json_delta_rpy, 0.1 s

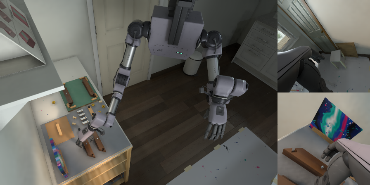R 533 -444 42, 3 -3 -100, 65 -76 4, 52, tips 15 14 124, 24 81 125, 5 81 126, -11 40 66, -27 38 59. L 520 209 436, 0 0 -100, -100 0 0, 96, tips 15 12 123, 26 -105 124, 5 -106 125, -16 -106 122, -40 -102 103. Base. Camera 1019 -109 1142, -68 -4 -73, -14 99 8

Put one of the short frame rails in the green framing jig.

{"right": {"position": {"x": 0.2, "y": 0.1, "z": -3.1}}}
